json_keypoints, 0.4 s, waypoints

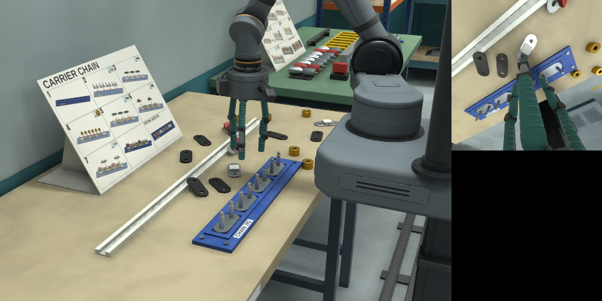R 398 -94 936, 1 0 -100, 16 -99 0, 66. Base. Camera -92 1107 1471, 38 -84 -39, -91 -41 0
{"arm": {"points": [396.7, -93.8, 1055.8, 390.9, -51.5, 935.7, 404.9, -136.0, 935.9]}, "base": [0.0, 0.0, 0.000]}

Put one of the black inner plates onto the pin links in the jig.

{"arm": {"points": [439.4, -32.1, 1023.4, 427.4, 9.0, 903.4, 453.5, -72.5, 903.4]}}
